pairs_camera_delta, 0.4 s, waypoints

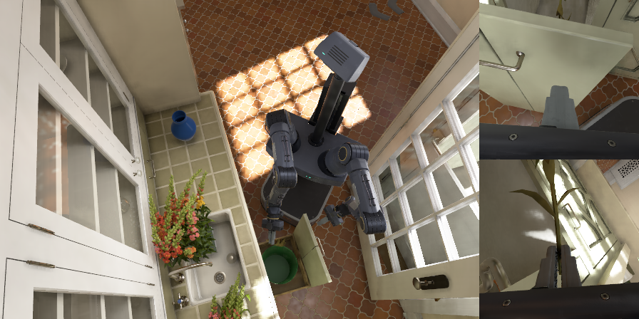R 174 450 1654, -6 100 2, 85 6 -53, 5. L 457 362 1726, -62 57 54, -39 -82 41, 0. Camera 2443, -4 -43 -90

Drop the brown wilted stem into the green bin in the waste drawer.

R: position x=+14 y=+88 z=+46 rotation rx=-5.5 ry=-2.3 rz=-1.9 grip=-5 | L: position x=+0 y=+1 z=-1 rotation rx=+0.1 ry=+0.2 rz=-0.1 grip=+1
